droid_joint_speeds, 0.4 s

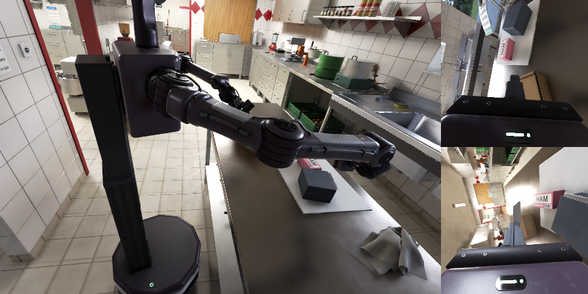R joints 78 61 -82 50 -50 64 126, 640 -379 215, 42 85 -32, -14 -29 -95, 0. L joints 79 41 -93 114 -26 -24 27, 531 -53 172, 52 -64 -57, -66 13 -74, 0. Torso joints 791. Base. Camera -72 -754 604, 42 73 -54, 89 -45 8

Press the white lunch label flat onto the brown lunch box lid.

[-0.94, 0.24, 1.15, 1.13, 0.47, -1.18, 0.78, 0.99, 0.04, 0.01, 0.09, -0.15, -0.26, 0.23, 0.26, 1.00, 0.000, 0.000, 0.000, 0.000]
